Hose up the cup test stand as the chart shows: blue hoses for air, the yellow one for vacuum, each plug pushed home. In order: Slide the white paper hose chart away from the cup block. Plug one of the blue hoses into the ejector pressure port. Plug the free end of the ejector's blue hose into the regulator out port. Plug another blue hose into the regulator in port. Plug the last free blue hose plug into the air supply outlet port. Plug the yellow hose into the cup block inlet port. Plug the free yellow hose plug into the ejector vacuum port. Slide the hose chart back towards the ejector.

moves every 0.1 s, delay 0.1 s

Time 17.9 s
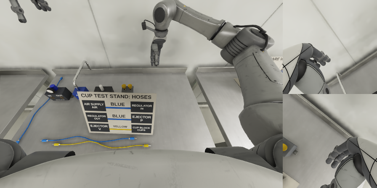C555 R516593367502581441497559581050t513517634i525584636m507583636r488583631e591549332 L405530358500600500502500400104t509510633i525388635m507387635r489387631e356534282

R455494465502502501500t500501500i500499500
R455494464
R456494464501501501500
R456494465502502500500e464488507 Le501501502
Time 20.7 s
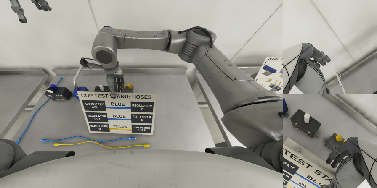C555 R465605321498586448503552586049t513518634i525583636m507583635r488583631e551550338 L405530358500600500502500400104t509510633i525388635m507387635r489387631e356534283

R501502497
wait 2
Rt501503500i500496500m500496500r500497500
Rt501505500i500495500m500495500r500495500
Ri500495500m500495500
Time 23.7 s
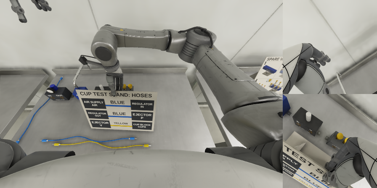C555 R465601320498582443503557582000t517541634i525554636m507554635r489553631e552550338 L405530358500600500502500400104t509510633i525388635m507387635r489387631e356534283

R529488501496499501500t507549469
R539494501497499500500t507549469
R544497502t507549469i492472484r501493496
R545498502499499499500t507549469m498487492e541507495
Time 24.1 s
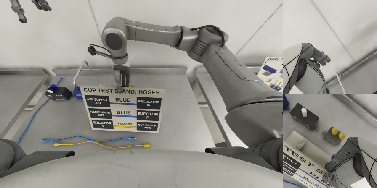C555 R476596321497578438502562578000t517541634i525553635m507554635r488553631e563550338 L405530358500600500502500400104t509510633i525388635m507387635r489387631e357534283

R545499501t507549469e541506493 Le501501502
R545500501500498499500t507549469r500494497
R545500501t507549469
R545498502499499500500t507549469
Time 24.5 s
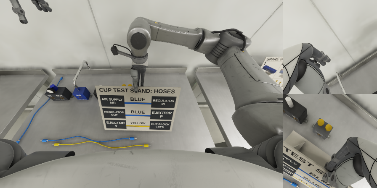C555 R495596322498578438501562578000t517541634i525553635m509554635r489553631e582551335 L405530358500600500502500400104t509510633i525388635m507387635r489387631e356534283

R545499502t507549469
R546499501499499499500t507549469
R545498501t507549469i492473485
R544498503499499499500t507549469
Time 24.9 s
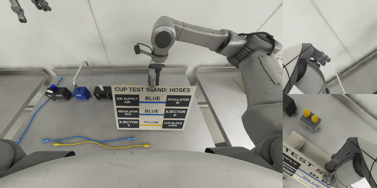C555 R515596323499578438500562578000t517541634i525553635m509554635r489553631e601551328 L405530358500600500502500400104t509510633i525388635m507387635r489387631e356534283

R544499504499498500500t507549469
R543499509t507549469m496486492
R541499516t507549469
R535499524500499499500t507549469
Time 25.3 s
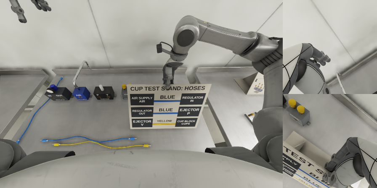C555 R534596326500578437499563578000t517541634i525553635m509554635r489553631e618550317 L405530358500600500502500400104t509510633i525388635m507387635r489387631e356534283

R527499532500498499500t507549469m498487493
R517499538t507549469
R509499541t507549469
R503499543500499500500t507549469m501488494
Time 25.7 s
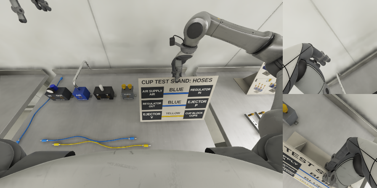C555 R546596340501578437498563578000t517541634i525553635m504553635r489553631e623549313 L405530358500600500502500400104t509510633i525388635m507387635r489387631e355534283

R500499543500498500500t507549469
R498498543t507549469m500488493
R498498543501499499500t507549469m496486492
R498499542t507549469r500493496
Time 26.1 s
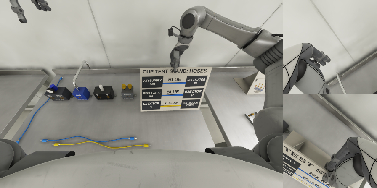C556 R547596359502577436496564577000t517541634i525553635m508554635r489553631e616550319 L405530358500600500502500400104t509510633i525388635m507387635r489387631e356534282

R498499542t507549469m499487493
R498499543501499500500t507549469r501494497
R498499543t507549469m498487492
R498501537502499499500t507549469
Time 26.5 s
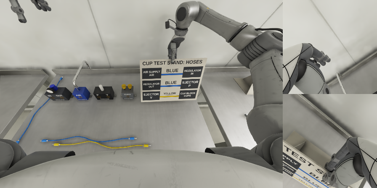C556 R547596379503577436495564577000t517541634i525553635m509554635r488553631e604549326 L405530358500600500502500400104t509510633i525388635m507387635r489387631e356534282

R498507526503499499500t507549469i492474485r500494497
R499508514503499500500t507549468i492473485m501488493
R499504505t507549469m502489494
Rt507549469
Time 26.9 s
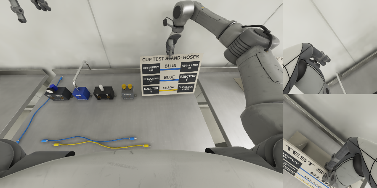C556 R546599391504579438494562578000t517541634i525554636m505553635r489552630e595549330 L405530357500600500502500400104t509510633i525388635m507387635r489387631e356534282

R500498498t507549469m498487493
Rt507549469
Rt506549469
Rt506549469m501488493
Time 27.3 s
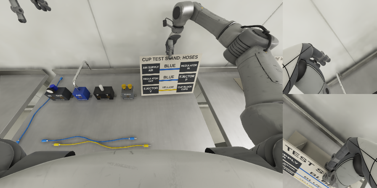C556 R546599392504579439494561579000t517541634i525554636m505554635r489553630e594549331 L405530357500600500502500400104t509510633i525388635m507387635r489387631e356534282

R500503499501500500500t506549469
R500511499503500500500t506549469
R501516498503500500500t506549469m503489494r500496498
R501517498504500500500t506549469
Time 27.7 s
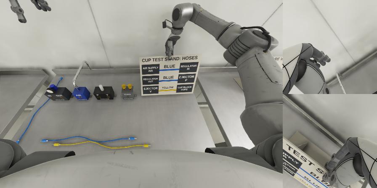C556 R546601392504581441494559580000t517541634i525554636m502553634r489552630e595550330 L405530357500600500502500400104t509510633i525388635m507387635r489387631e356534282

R501513498t506549469m503488494
R501506498501501500500t506549469m503488493
Rt506548469r501494497
Rt506549469m499488493
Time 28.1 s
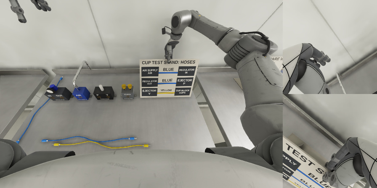C555 R546607392504583444494556583000t517541634i525554636m507554635r488553631e597553329 L405530358500600500502500400104t509510633i525388635m507387635r489387631e356534282

Rt506549469m497489494r500494497
Rt502527488i496486494m500494497r500497499
Rt500501500i500501500m505499500r500501500
Rt500499500m503500500
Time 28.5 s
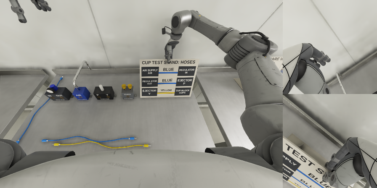C555 R546607392504583444495556583000t517541634i525554636m506554635r489553631e598553330 L405530358500600500502500400104t509510633i525388635m507387635r489387631e356534283

Rm501501500r500501500
Rt500501499i500501500m500501499r500501500
R501500498t500501499m500502499r500502500
Rt500497500i500505500m501505500r500505500
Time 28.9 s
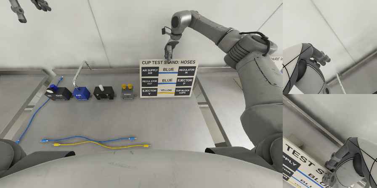C556 R546607392504583444495556583001t516538635i525555636m508555635r489554631e597553329 L405530358500600500502500400104t509510633i525388635m507387635r489387631e356534282

Rt499494499i500511499m500510500r500510500
Rt499491500i500512500m499512501r500511500
Rt499491500i500512500m499512500r500512500
Rt498491500i500510500m499511500r500512501
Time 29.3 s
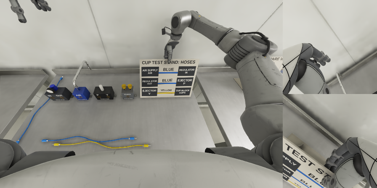C556 R546608392504583444495556583017t516532634i525565635m508565635r489564631e597553329 L405530358500600500502500400104t509510633i525388635m507387635r489387631e356534282

Rt498491500i500510500m499510500r500512501
Rt499493500i500508500m499508500r500509500
Rt499497500
hold
